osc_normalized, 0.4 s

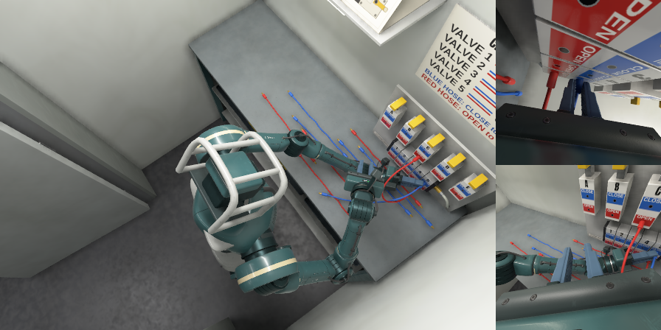R 477 -13 306, 53 68 -50, 80 -60 2, 21. L 685 -109 115, 77 -62 16, -4 20 98, 11. Base. Camera 103 -274 1393, 1 36 -93, 93 -34 -12

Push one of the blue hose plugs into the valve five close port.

[-0.189, 0.123, -0.155, -0.052, 0.036, 0.426, 0.61, 0.000, 0.000, 0.000, 0.000, 0.000, 0.000, 1.00, 0.000, 0.000, 0.000]
